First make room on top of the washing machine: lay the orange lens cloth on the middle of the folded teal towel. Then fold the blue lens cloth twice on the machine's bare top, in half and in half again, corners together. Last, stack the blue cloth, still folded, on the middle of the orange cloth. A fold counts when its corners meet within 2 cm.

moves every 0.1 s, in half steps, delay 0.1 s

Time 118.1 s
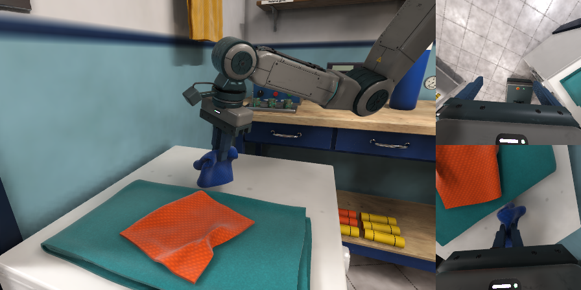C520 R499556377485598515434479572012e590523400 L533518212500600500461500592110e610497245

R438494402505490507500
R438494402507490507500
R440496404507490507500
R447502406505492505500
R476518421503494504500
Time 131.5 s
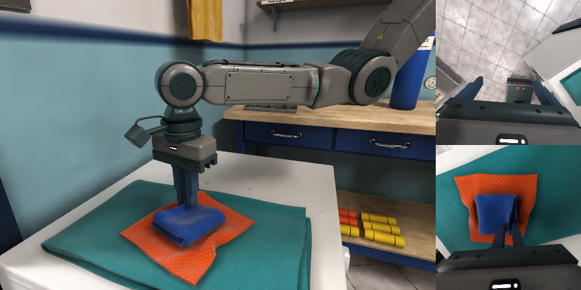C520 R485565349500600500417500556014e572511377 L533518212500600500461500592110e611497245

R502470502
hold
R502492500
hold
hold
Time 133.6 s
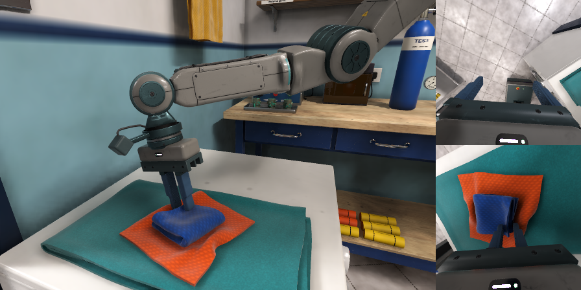C520 R483570350519598489415522549022e560500377 L533518212500600500461500592110e611497245

R504496501500500500490
R502496502500500500490
R502498502500500500493
R502498500500500500494
R504496499
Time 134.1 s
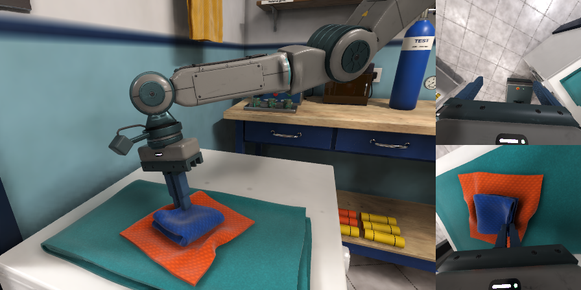C520 R483570350519598489415522549006e560500377 L533518212500600500461500592110e611497245

hold
hold
R504498501500500500490
hold
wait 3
R507494503
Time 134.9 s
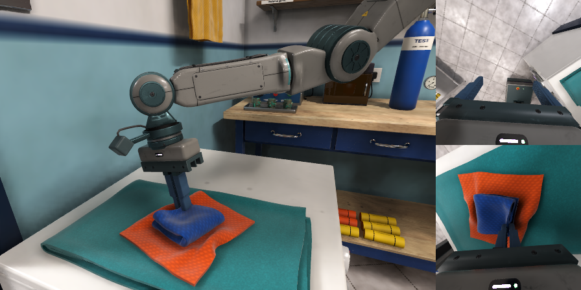C520 R483570350519597489415522549005e560500377 L533518212500600500461500592110e611497245

R511494504
R515496503
R515496503
hold
R509496502
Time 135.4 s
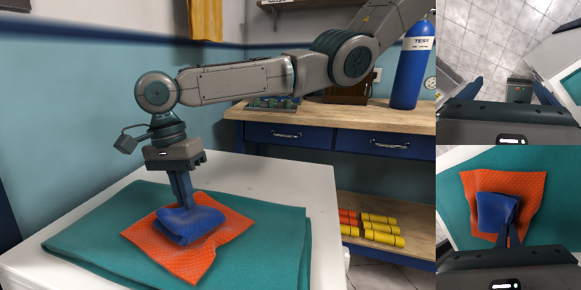C520 R485569351519598489415522549005e562502378 L533518212500600500461500592110e611497245

R504496501
hold
hold
R504496499500500500510
R504496499500500500508
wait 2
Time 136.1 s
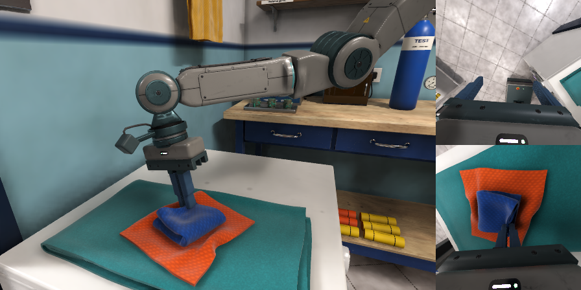C520 R485569351519598489416522549012e562503378 L533518212500600500461500592110e611497245

R502484500
R502460502
R502442502
R502440502
R504452499
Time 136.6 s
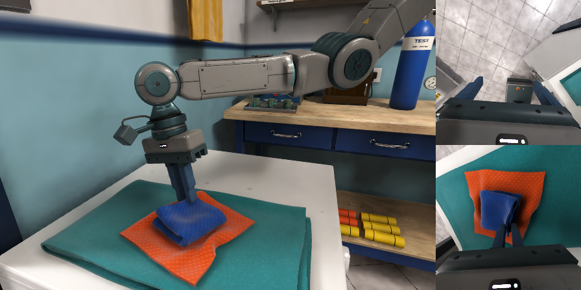C520 R485564351519598489416522549013e563503379 L533518212500600500461500592110e611497245

hold
hold
hold
hold
hold
R502510502
